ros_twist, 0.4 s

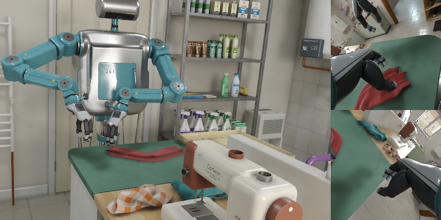R 465 -251 982, 0 0 -100, 96 29 0, 36, tips 15 22 124, 21 72 126, 4 72 126. L 349 -87 919, 0 0 -100, -83 56 -1, 64, tips 15 -8 124, 21 -86 125, 4 -87 125. Base. Camera 1821 -576 1417, -87 44 -21, 44 90 7

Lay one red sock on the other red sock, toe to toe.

right_twist: {linear: {x: 0.000, y: 0.000, z: 0.000}, angular: {x: 0.00, y: 0.00, z: 0.00}}
right_gripper: {position: 0.035}
right_thumb: {thumb_x: 0.000, thumb_y: 0.000, thumb_z: 0.000}
right_index: {index_x: 0.000, index_y: 0.000, index_z: 0.000}
right_middle: {middle_x: 0.000, middle_y: 0.000, middle_z: 0.000}
left_twist: {linear: {x: -0.001, y: 0.005, z: -0.041}, angular: {x: 0.00, y: 0.00, z: -0.02}}
left_gripper: {position: 0.064}
left_thumb: {thumb_x: 0.000, thumb_y: 0.000, thumb_z: 0.000}
left_index: {index_x: 0.000, index_y: 0.000, index_z: 0.000}
left_middle: {middle_x: 0.000, middle_y: 0.000, middle_z: 0.000}
cmd_vel: {linear: {x: 0.000, y: 0.000}, angular: {z: 0.000}}
